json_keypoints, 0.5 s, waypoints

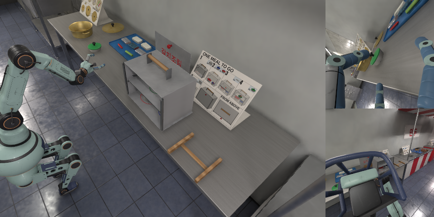R 604 213 73, 78 63 -1, 0 0 -100, 111, tips 0 -31 146, 69 40 147, -69 40 146. Base. Camera 239 -1133 938, 41 54 -73, 80 -59 1
{"arm": {"points": [510.9, 137.5, 74.0, 604.1, 213.7, 138.9, 603.7, 213.0, 7.9], "thumb": [0.0, -30.9, 145.9], "index": [69.0, 39.8, 146.7], "middle": [-69.4, 39.7, 146.4]}, "base": [0.0, 0.0, 0.000]}

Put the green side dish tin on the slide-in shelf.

{"arm": {"points": [572.9, 320.1, 58.8, 657.2, 405.9, 124.4, 657.0, 405.4, -7.8], "thumb": [0.0, -31.0, 145.9], "index": [69.4, 39.9, 146.6], "middle": [-69.0, 39.8, 146.9]}, "base": [0.0, -0.3, 0.000]}
